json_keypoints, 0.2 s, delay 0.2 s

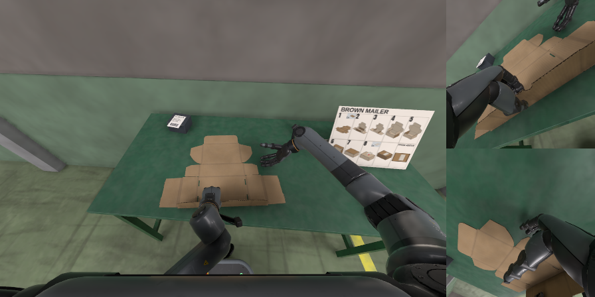R 616 -205 75, 14 97 -20, -3 -20 -98, 96, tips 17 -13 122, 29 106 123, 6 107 125, -18 107 121. L 362 30 61, 9 0 -100, -100 -3 -9, 12, tips 17 -33 124, 25 -61 125, 6 -62 124, -14 -62 121. Base. Head 0 49. Camera 128 0 667, 66 0 -75, 0 -100 0
{"right": {"points": [599.0, -320.9, 99.8, 617.4, -193.0, 132.2, 613.9, -216.3, 18.7], "thumb": [17.1, -13.0, 121.8], "index": [29.1, 106.2, 123.4], "middle": [5.6, 106.7, 124.8], "ring": [-18.0, 107.3, 121.3]}, "left": {"points": [351.2, 29.9, 180.7, 345.5, 29.6, 59.7, 377.6, 30.5, 62.5], "thumb": [17.0, -32.9, 123.9], "index": [24.8, -61.1, 124.8], "middle": [5.6, -62.1, 124.4], "ring": [-13.9, -62.2, 120.8]}, "base": [0.0, 0.0, 0.000], "head": [-0.002, 0.852]}

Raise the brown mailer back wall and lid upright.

{"right": {"thumb": [17.4, -12.8, 122.3], "index": [29.1, 106.4, 123.3], "middle": [5.6, 106.4, 124.8], "ring": [-17.9, 106.6, 121.2]}, "left": {"points": [350.9, 29.8, 180.9, 351.2, 29.7, 60.5, 371.2, 30.3, 62.2], "thumb": [17.0, -40.8, 123.9], "index": [23.4, -51.6, 125.0], "middle": [5.6, -53.7, 124.5], "ring": [-13.6, -53.8, 120.8]}, "head": [-0.005, 0.854]}
